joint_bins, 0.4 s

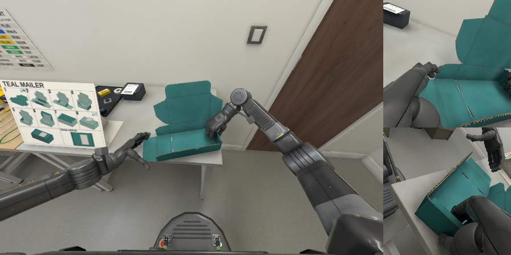R joints 58 26 -49 76 87 -94 -72, 485 -115 874, 2 -5 -100, -37 93 -5, 3, tips 16 40 123, 21 60 124, 4 57 124, -12 55 120, -27 59 109. L joints 12 78 -44 131 3 -17 129, 382 179 910, 18 -83 -53, -98 -21 0, 96, tips 15 35 108, 21 -129 108, 4 -129 109, -13 -127 108, -29 -120 90. Torso joints 294. Base. Camera 91 2 1383, 67 1 -75, 1 -100 0

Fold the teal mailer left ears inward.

128 128 128 128 128 128 128 0 128 128 128 128 128 128 128 128 128 129 127 127 128 128 128 133 124 122 127 120 122 136 255 129 128 128 128 128 128 128 127 128 128 128 128 128 127 127 127 128 128 128
